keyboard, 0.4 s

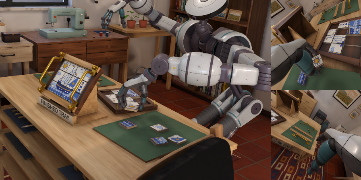R -103 399 2404, 0 100 0, -84 0 -55, 119, tips 21 -14 152, 30 130 154, 6 130 155. L 35 631 1619, -1 100 -1, 96 1 -27, 54, tips 21 -21 153, 30 -95 155, 5 -96 154. Base. Camera 693, 2 32 95, 100 -8 0

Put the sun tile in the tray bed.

L> a6 f1 w27 e15 x15
